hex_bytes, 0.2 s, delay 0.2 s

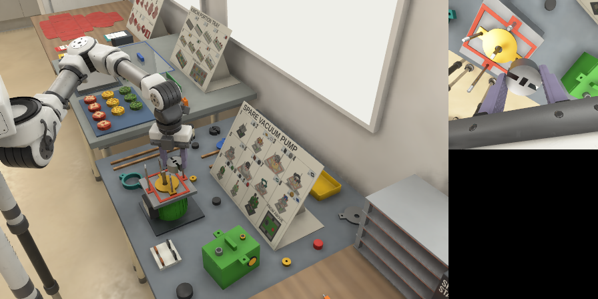R -167 716 898, 0 100 0, 98 0 -19, 47. Base. Camera 953, -2 60 80, 100 3 0

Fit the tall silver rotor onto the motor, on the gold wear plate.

85572C85A806802865A9A800800800
